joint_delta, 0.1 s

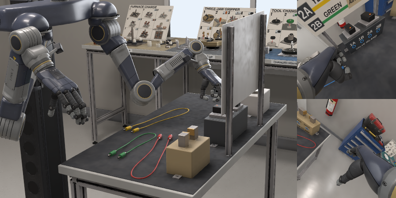R joints 70 54 -23 107 54 -115 -8, 397 -439 1098, 0 0 -100, 100 0 0, 96, tips 15 -12 123, 21 106 124, 4 106 125, -13 107 122, -28 104 102. L joints 2 38 49 92 9 -105 -47, 490 357 929, -3 -21 -98, -99 13 0, 10, tips 17 -28 106, 18 -63 107, 6 -43 74, -10 -41 66, -21 -39 59. Torso joints 605. Base. Camera 1256 -1455 1519, -49 83 -28, 87 50 -3

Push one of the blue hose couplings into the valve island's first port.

L593534489393499515432501t501499500i499498501m500500501r500501500l500500501 B500500500
